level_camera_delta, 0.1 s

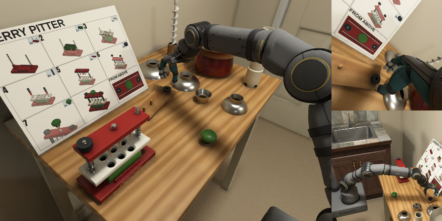R 30 394 675, 0 100 0, -57 0 82, 46, tips 12 10 104, 20 69 106, 6 68 105. Base. Camera 456, 3 62 78, 100 -5 0

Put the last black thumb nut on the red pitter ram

R499504500500500500501t500500500i500500500m500500500 B500500500
